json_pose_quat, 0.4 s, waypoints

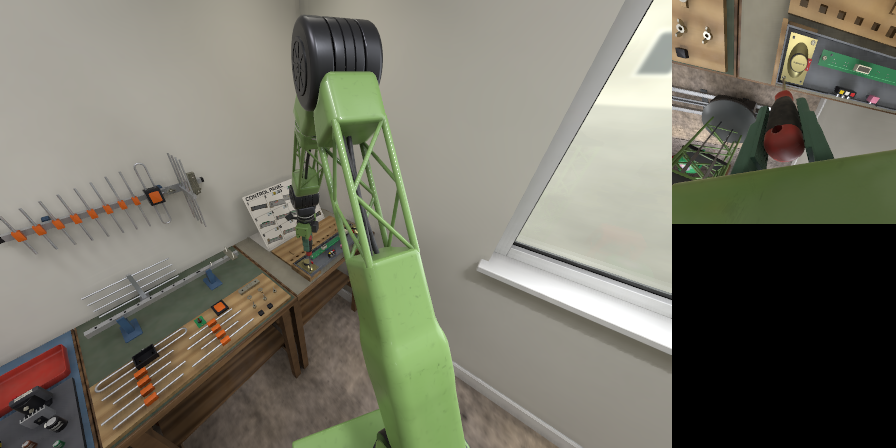R 740 80 158, 1 0 -100, 88 -47 0, 32. Base. Camera 24 170 761, 79 -23 -56, -28 -96 0
{"arm": {"position": [0.740, 0.080, 0.158], "rotation": [0.000, 0.859, 0.513, 0.004], "gripper": 0.032}, "base": [0.000, 0.000, 0.000]}

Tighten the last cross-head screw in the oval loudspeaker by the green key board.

{"arm": {"position": [0.740, 0.080, 0.155], "rotation": [0.001, 0.908, 0.419, 0.000], "gripper": 0.001}}
